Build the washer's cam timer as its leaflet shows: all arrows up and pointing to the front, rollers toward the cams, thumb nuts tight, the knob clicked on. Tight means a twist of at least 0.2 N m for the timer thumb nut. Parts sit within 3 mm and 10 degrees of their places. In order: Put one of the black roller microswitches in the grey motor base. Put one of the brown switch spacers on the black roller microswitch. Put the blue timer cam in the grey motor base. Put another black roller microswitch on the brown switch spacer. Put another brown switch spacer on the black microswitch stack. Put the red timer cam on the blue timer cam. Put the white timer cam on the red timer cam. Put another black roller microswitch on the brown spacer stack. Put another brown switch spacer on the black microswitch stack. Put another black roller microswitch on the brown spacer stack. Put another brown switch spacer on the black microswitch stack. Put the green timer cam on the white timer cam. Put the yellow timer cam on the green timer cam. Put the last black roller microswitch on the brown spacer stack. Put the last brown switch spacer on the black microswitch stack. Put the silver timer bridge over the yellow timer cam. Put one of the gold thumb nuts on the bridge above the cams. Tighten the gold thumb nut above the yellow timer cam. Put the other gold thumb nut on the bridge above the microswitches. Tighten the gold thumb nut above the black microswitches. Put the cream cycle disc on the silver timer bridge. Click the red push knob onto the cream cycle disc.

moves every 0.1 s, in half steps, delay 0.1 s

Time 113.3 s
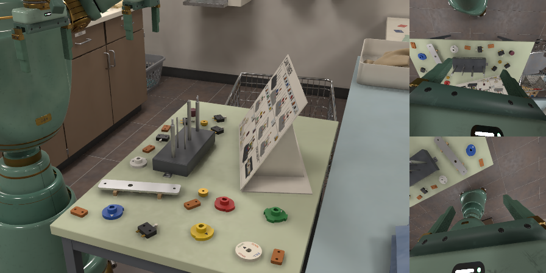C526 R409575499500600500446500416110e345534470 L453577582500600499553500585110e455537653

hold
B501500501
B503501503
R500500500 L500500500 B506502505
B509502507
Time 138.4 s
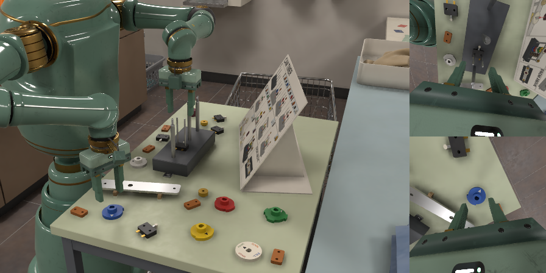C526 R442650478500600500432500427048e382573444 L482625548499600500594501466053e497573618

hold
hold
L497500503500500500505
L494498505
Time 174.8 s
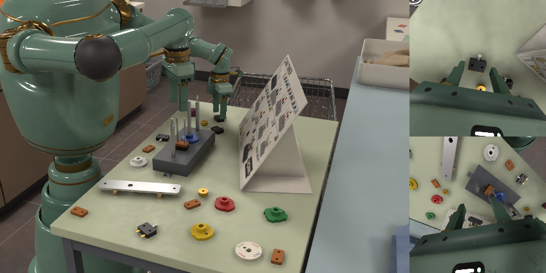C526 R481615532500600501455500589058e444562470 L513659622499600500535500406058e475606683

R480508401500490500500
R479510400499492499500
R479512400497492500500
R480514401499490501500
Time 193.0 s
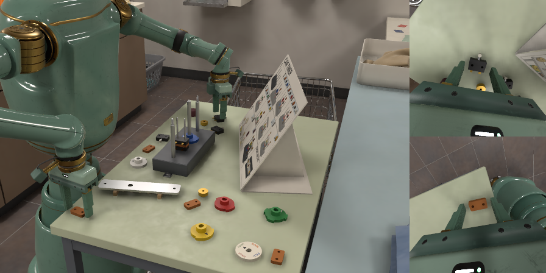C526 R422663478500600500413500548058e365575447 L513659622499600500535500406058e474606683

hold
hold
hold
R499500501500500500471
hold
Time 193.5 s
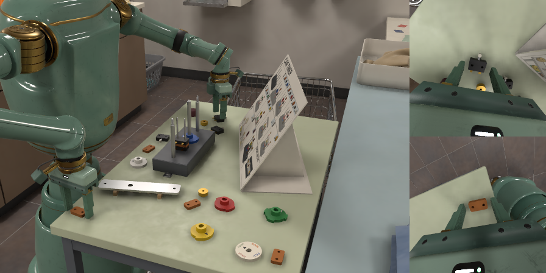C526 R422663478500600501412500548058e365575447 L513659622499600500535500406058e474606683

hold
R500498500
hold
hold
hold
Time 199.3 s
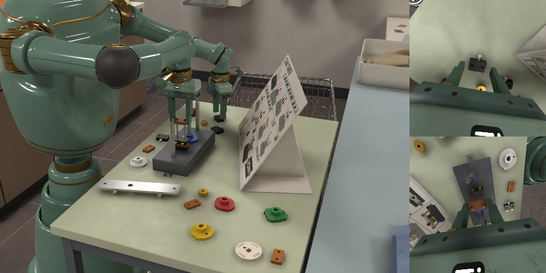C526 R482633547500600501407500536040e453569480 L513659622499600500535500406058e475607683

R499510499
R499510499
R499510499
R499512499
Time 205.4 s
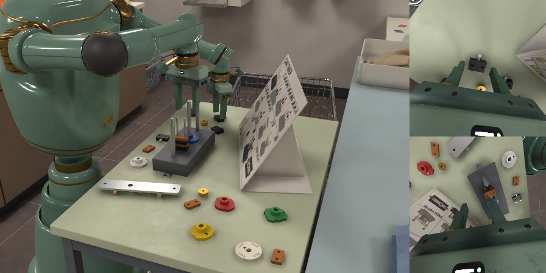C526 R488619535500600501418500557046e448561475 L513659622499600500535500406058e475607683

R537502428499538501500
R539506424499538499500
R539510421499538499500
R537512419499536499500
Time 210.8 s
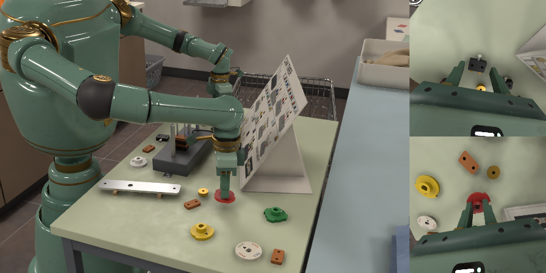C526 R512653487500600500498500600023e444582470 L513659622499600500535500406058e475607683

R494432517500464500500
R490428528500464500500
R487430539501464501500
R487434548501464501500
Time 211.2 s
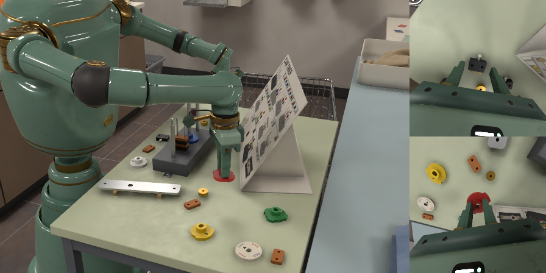C526 R511639491501600499473501596023e443574468 L513659622499600500535500406058e475607683

R485440552500464500500
R482446557500464500500
R480452561501464501500e508478512
R480456564501464501500
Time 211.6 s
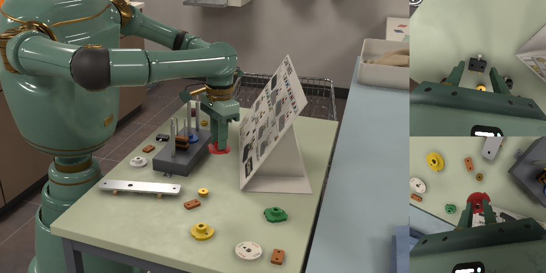C526 R508626502501600500448501585023e443566469 L513659622499600500535500406058e475607683

R482462566500464500500
R480466567500466500500
R479468568501466501500
R476468571501464501500
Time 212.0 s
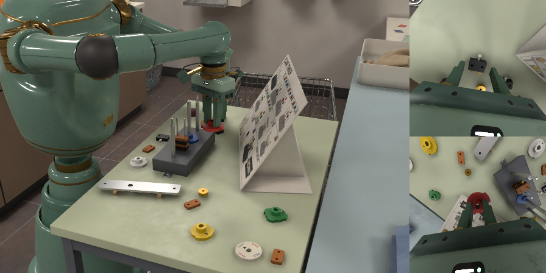C526 R504618516501600500427501568023e446561473 L513659622499600500535500406058e475607683

R474472573500464500500
R474478573500464500500
R473484574500464500500
R474486575500464500500
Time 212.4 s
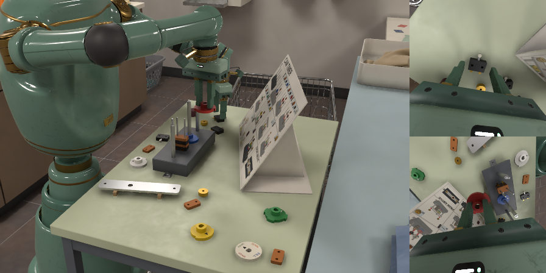C526 R499612532500600500411500546023e450557479 L513659622499600500535500406058e475607683

R473492574500464500500
R473498571501464501500
R473502568501464501500
R475506561500468500500
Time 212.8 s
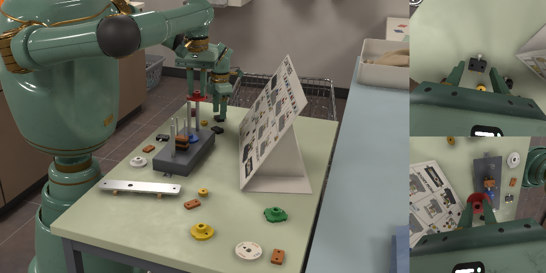C526 R493610548500600499402500520023e454554487 L513659622499600500535500406058e475607683

R478510553501474499500
R483514543503480500500
R489518529501486501500
R494520517
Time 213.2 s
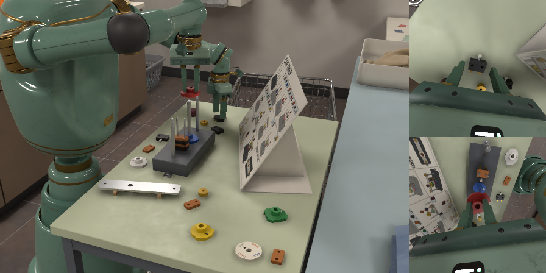C526 R489613560500600500400500500023e458555494 L513659622499600500535500406058e475607683

R497516506
R497510500
hold
hold
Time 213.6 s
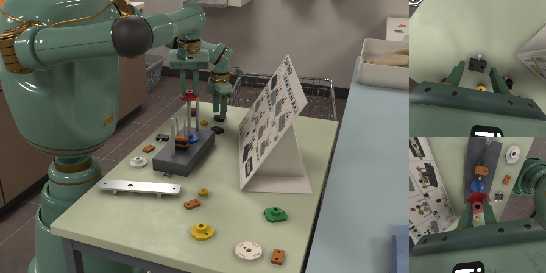C526 R488616562500600500400500497023e459557496 L513659622499600500535500406058e475607683

hold
R497500500
R497502500500498500500
R497504500
R497504500
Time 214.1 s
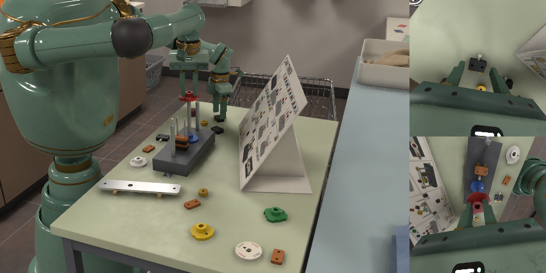C526 R488617562500600500400500496023e459557496 L513659622499600500535500406058e475607683

R497504500
R499504499
R500506500
R499506501
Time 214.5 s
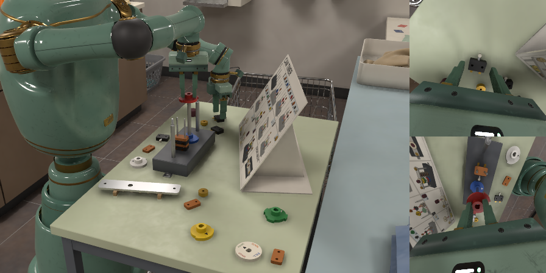C526 R488618561500600500400500496023e459558495 L513659622499600500535500406058e475607683

R499506501
R497506500
R497508500
R497510500
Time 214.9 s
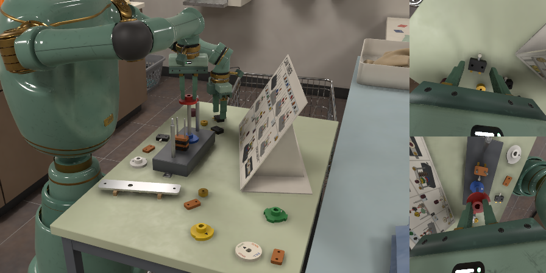C526 R488620562500600500400500496023e459559495 L513659622499600500535500406058e475607683

R497512500
R497512500
R497512500
R499510499
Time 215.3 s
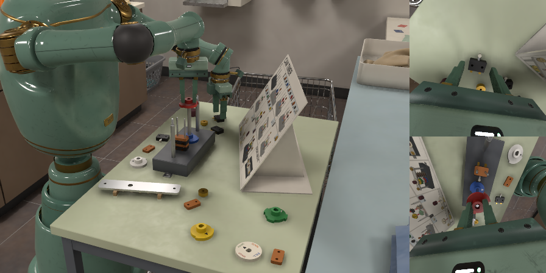C526 R488622562500600500400500496023e459561495 L513659622499600500535500406058e475607683

R499510499
R497510500
R497510500
R499510499
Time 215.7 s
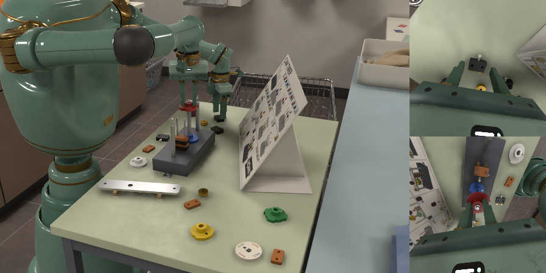C526 R488625562500600500400500496023e459562495 L513659622499600500535500406058e475607683

R499510499
R499510499
R497512500
R497512500
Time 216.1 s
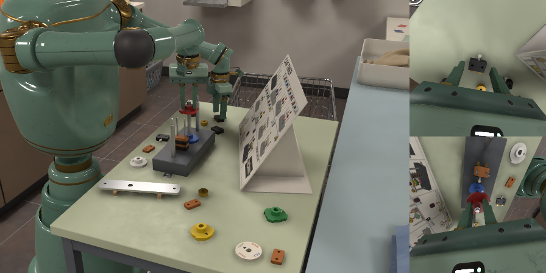C526 R488627562500600500400500496023e459563495 L513659622499600500535500406058e475607683

R497510500
R497510500
R497510500
R499510501e501514499
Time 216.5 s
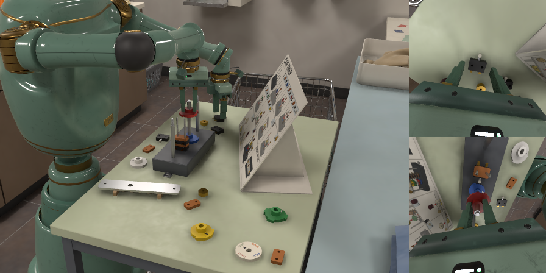C526 R488630562500600500400500496023e460565495 L513659622499600500535500406058e475607683

R499508501
R499508501
R497510500
R497512500
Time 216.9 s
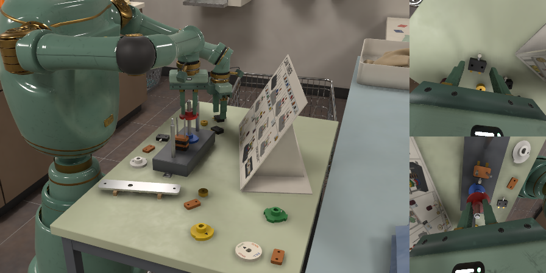C526 R488632562500600500400500496023e460567495 L513659622499600500535500406058e475607684

R497512500
R499510501500500500500
R499510501
R499510499
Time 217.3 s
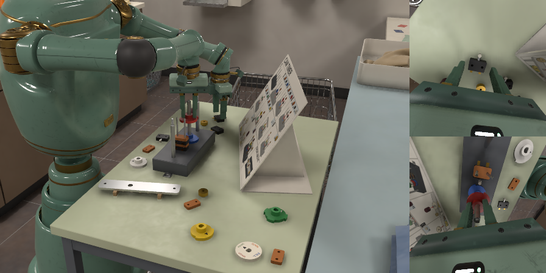C526 R488635562500600500400500496023e460569496 L513659622499600500535500406058e475607684

R499510499
R500510500
R500510500
R500510500
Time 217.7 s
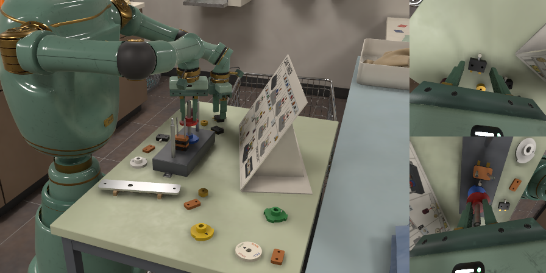C526 R488637562500600500400500496023e460570496 L513659622499600500535500406058e475607684

R499510501
R499510501
R497508500
R499504499
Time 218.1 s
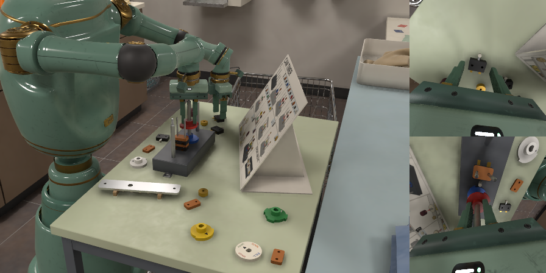C526 R488640562500600500400500496023e460572496 L513659622499600500535500406058e475607684

R499504499
hold
R499502501
hold
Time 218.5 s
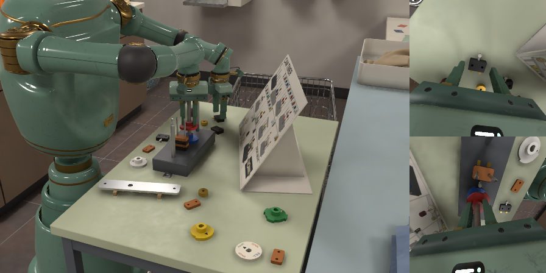C526 R488640562500600500400500496023e460572496 L513659622499600500535500406058e475607684

hold
hold
R497498500500500500514
R497498500500500500513
R500498500
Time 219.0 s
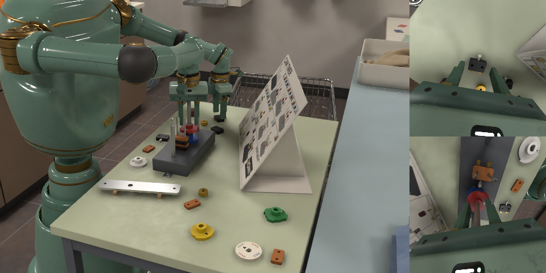C526 R487641562500600500400500496037e460572496 L513659622499600500535500406058e475607684

hold
R500494500
R497486500
R497472500
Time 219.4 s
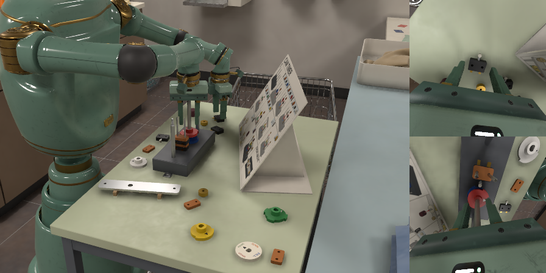C526 R488640562500600500400500496036e460572496 L513659622499600500535500406058e475607684

R500456500
R500446500
R497442500
R496442501
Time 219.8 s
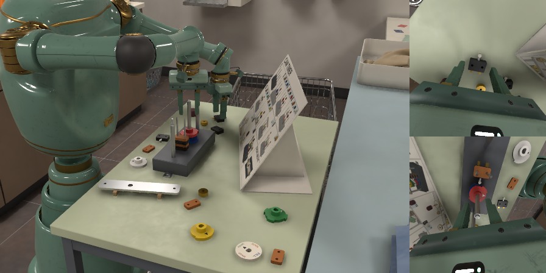C526 R488630562500600500400500496036e460567495 L513659622499600500535500406058e475607684

R499442501
R499450501
R499464501
R500478500
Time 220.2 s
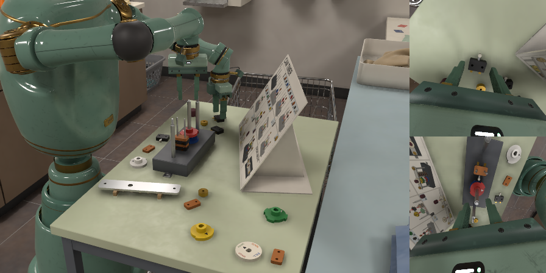C526 R487619562500600500400500496036e459559495 L513659622499600500535500406058e475607684

hold
hold
hold
R493500498500500500510
R486498494
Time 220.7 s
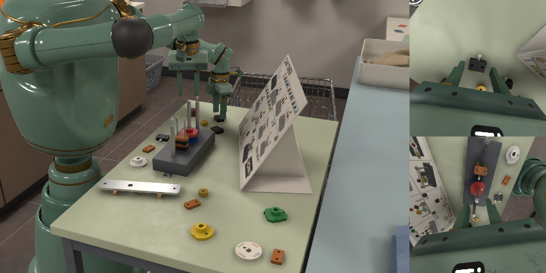C526 R487617562500600500400500496036e459558496 L513659622499600500535500406058e475607684

R477496486500502500500
R465496480500504500500
R449498474500508500500
R439498469500510500500e481510455
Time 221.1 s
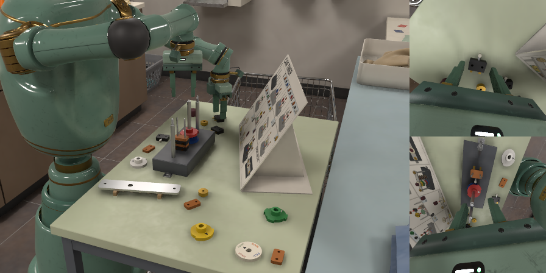C526 R483617559500600500400500497046e457557492 L513659622499600500535500406058e475607684

R434502463500510500500
R431508460500510500500
R430514459499512501500
R432520462499512501500
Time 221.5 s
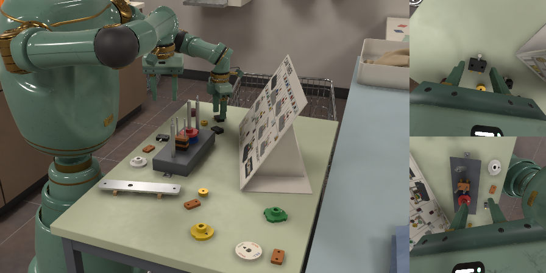C526 R469617552501600500400501505046e452559481 L513659622499600500535500406058e475607683

R436532463500512503500
R443544465501510501500
R455556471500510500500
R465564480499510501500
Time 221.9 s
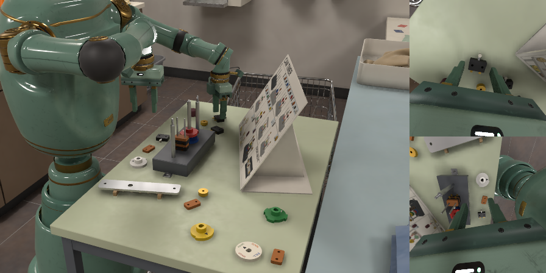C526 R455624544501600501401501513046e446565472 L513659622499600500535500406058e475607684

R478572491499508501500
R487576495
R494574497
R499572499
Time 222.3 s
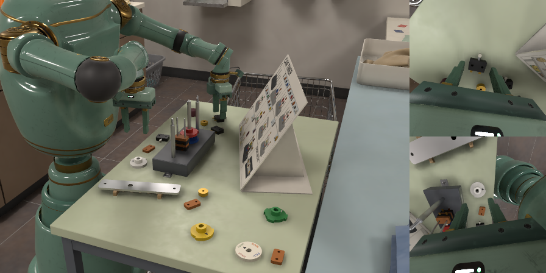C526 R450640541500600500402500519046e444574470 L513659622499600500535500406058e475607684

R500560500
R501546501
R501530499
R501516499
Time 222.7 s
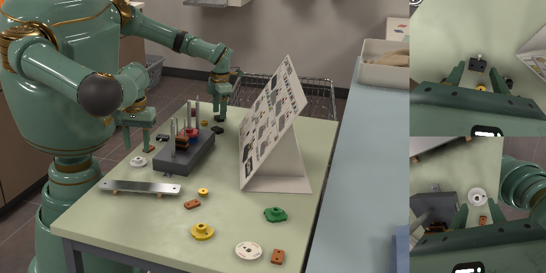C526 R450653541500600500402500519046e444582471 L513659622499600500535500406058e475607683

R499506499
hold
R500500500
hold
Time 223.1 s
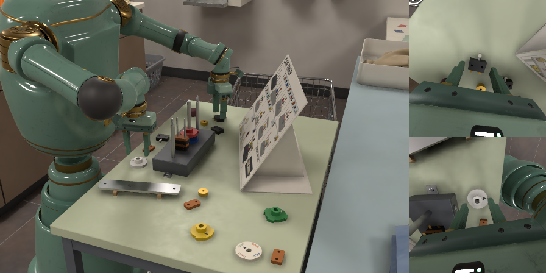C526 R450656541500600500402500519046e444584470 L513659622499600500535500406058e475607683

hold
R499502499
R499508499
R500510500
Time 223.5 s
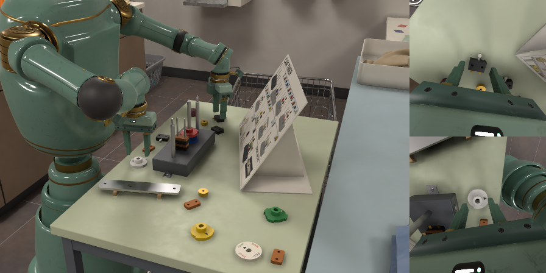C526 R450656540500600500402500519046e444584470 L513659622499600500535500406058e475607683

R500508500
R500508500
R500510500
R499510499
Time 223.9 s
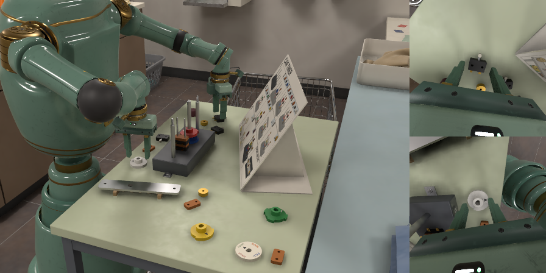C526 R451658540500600500402500519046e444585471 L513659622499600500535500406058e475607683

R499510499
R500510500
R500508500
R499506499
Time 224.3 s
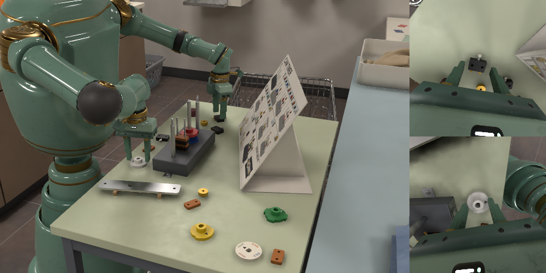C526 R451660540500600500402500519046e444587471 L513659622499600500535500406058e475607683

R499504499
R499504501
R499502501
hold
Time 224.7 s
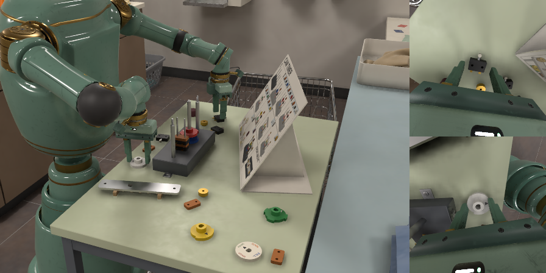C526 R451662540500600500402500519046e444587471 L513659622499600500535500406058e475607683

hold
R499500499500502500466
hold
R500500500500500500500
hold
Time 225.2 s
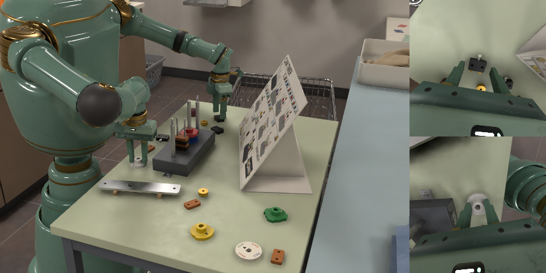C526 R450662540500600500402500519023e443588471 L513659622499600500535500406058e475607683

hold
hold
R499494501
R499484501
R497472500
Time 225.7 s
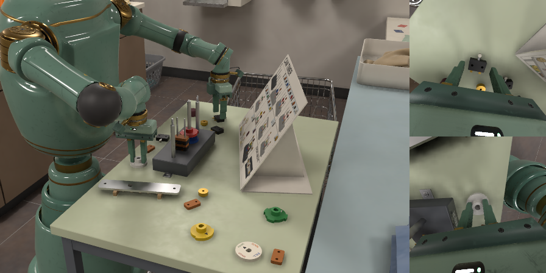C526 R450661540500600500402500519023e443587471 L513659622499600500535500406058e475607683

R499460499
R499444499
R499430501
R497420503
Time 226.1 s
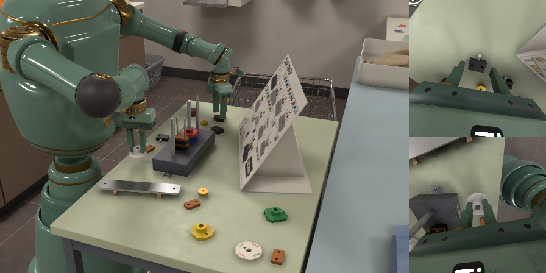C526 R450651540500600500402500519023e444582470 L513659622499600500535500406058e475607683

R501416504500502500500
R507414507
R514416509
R523422517499502501500
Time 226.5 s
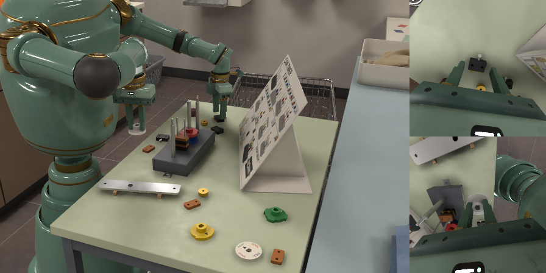C526 R451633541501600500402501520023e444571469 L513659622499600500535500406058e475607683

R534428526499504501500
R547438533
R556446538501502499500
R562458541501502499500
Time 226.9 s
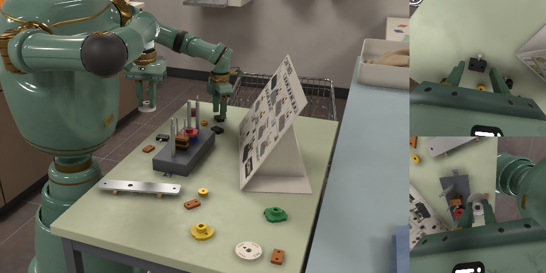C526 R460618547500600499402500522023e448561475 L513659622499600500535500406058e475607683

R566466542
R570476541500502500500
R573488538
R572500534501502499500
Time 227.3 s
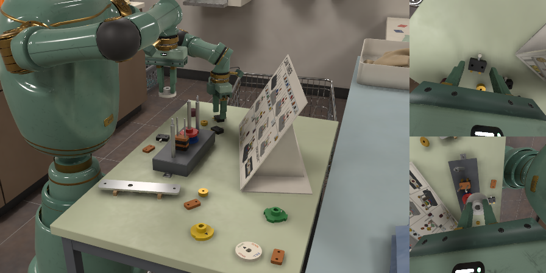C526 R475611556499600500403499523023e453556485 L513659622499600500535500406058e475607683

R564510528
R546518520500502497500
R531524513500502497500
R515524505
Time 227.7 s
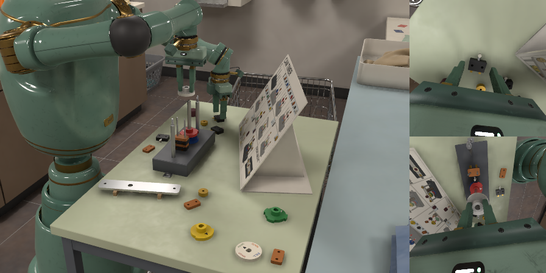C526 R487614561500600500403500525023e458556494 L513659622499600500535500406058e475607683

R503518500
R499508499
hold
hold
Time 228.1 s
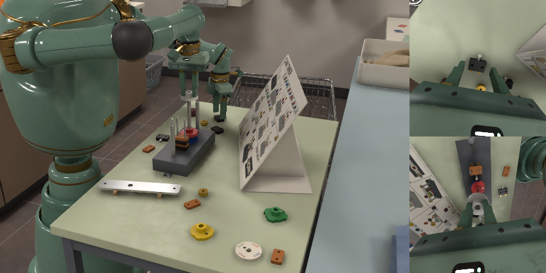C526 R488617562500600500403500525023e459559495 L513659622499600500535500406058e475607683

hold
R497502500
hold
R499504501
R500504500
R500506500
